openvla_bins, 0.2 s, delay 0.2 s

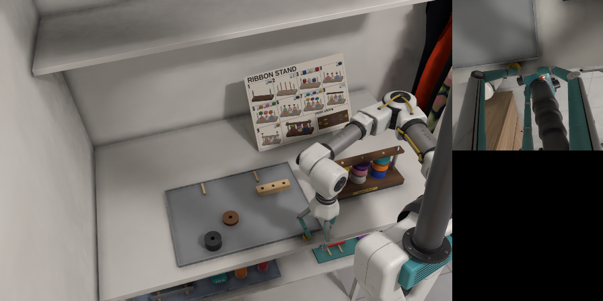R 294 277 1278, 6 71 70, 92 24 -32, 48, tips 0 -31 200, 26 15 200, -26 15 200. Base. Camera 1133, -7 -71 -70

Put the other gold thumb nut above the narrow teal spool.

140 125 130 128 128 128 69 128 129 127 128 128 128 128 128 128 128 128 128
